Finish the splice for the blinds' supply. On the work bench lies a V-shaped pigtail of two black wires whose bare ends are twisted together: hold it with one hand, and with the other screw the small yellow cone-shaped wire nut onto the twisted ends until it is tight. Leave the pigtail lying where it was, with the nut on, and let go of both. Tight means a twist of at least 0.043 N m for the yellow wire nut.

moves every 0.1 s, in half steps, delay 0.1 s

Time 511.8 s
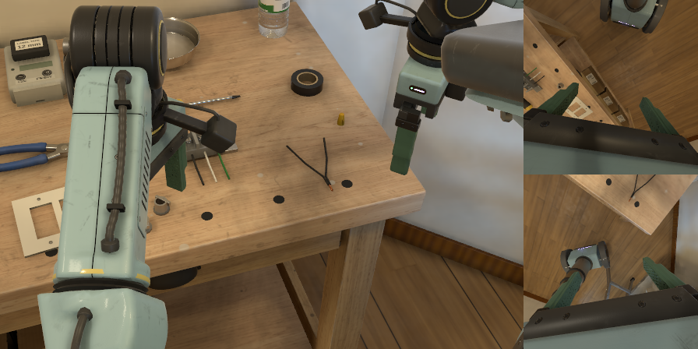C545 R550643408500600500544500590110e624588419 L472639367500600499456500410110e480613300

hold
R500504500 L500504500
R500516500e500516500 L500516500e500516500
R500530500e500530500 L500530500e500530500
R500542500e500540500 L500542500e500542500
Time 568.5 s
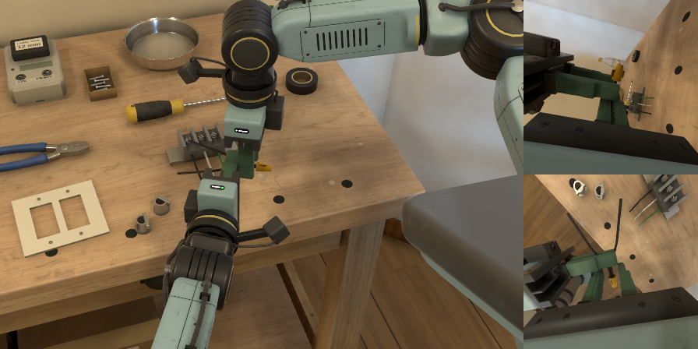C545 R499673425500600500515500599026e573611420 L492673429515501599499600500003e483656303

hold
R499500498500500500493
hold
R500500500
R500498500500500500504
hold
R500500500500500500493
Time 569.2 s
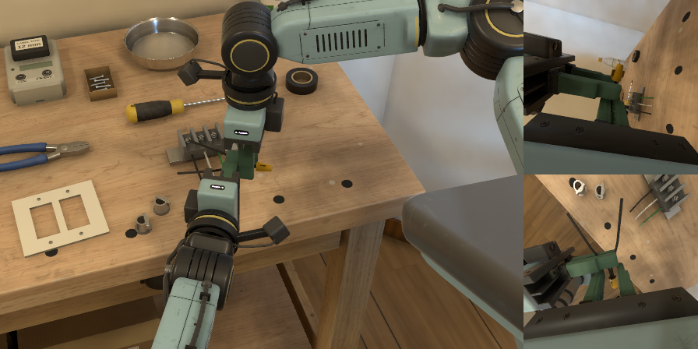C545 R499673424500600500515500599020e573611420 L492673429515501599499600500003e483656303

hold
R500500500500500500493
R500500500500500500495
hold
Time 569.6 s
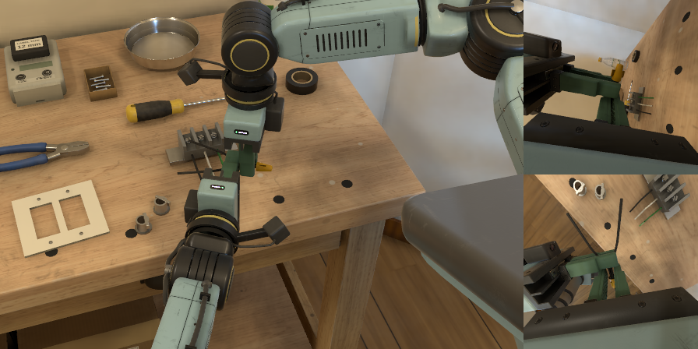C545 R499673425500600500515500599011e573611420 L492673429514501599499600499003e483656303

R500500500500500500496 L503500501
hold
hold
R497500499500500500504 L503500501500500500527
hold
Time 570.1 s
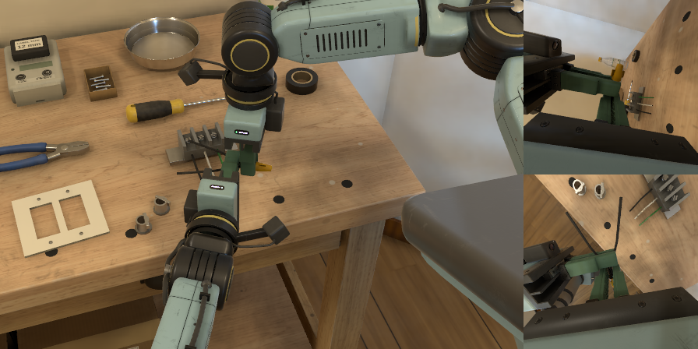C545 R499673425500600500515500599010e573611420 L492673429514501599499600500004e483656303

R500500500
hold
L498494496
L493496479
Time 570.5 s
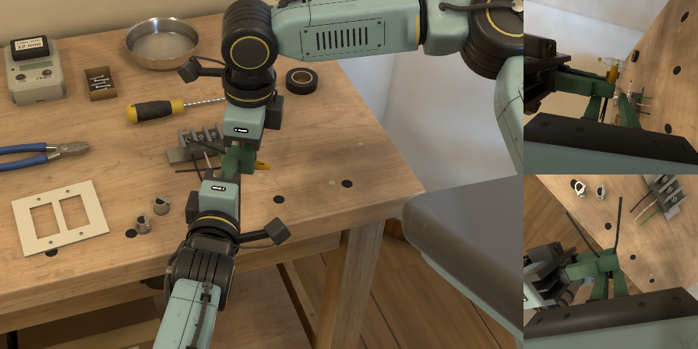C545 R498672424499600499515501599010e573611420 L493674429514501599499600499028e484656303

L490496456
L486492437
L488500427
R507504505500506500500 L490502419
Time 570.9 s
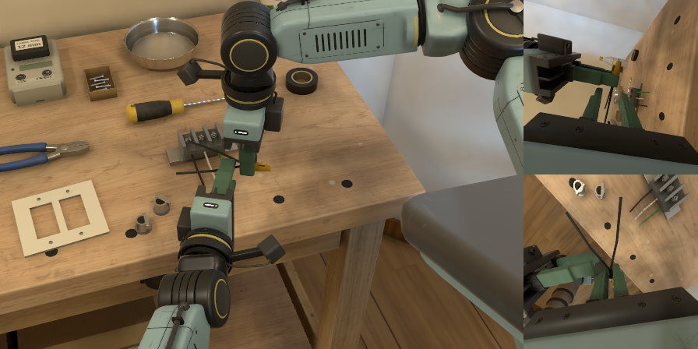C545 R499673425500600500515500599010e573611420 L490673419514500599500600500030e476659294

R519512515500518500500 L488504411e450460429
R532520526501532502500 L487502418e460466435
R545526537500544500500 L491502437
R552532542500552500500e546520518 L496502463
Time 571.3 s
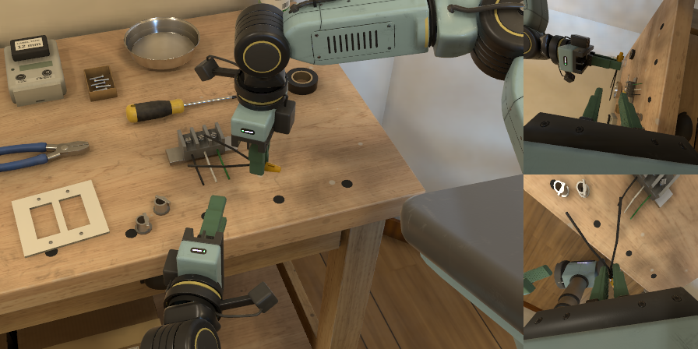C545 R504676429499600500532500595010e576612422 L488672402514500599499600500030e466651280

R552536542500554500500 L499504485
R552534542500552500500
R554532541500552500500
R554534541500552500500
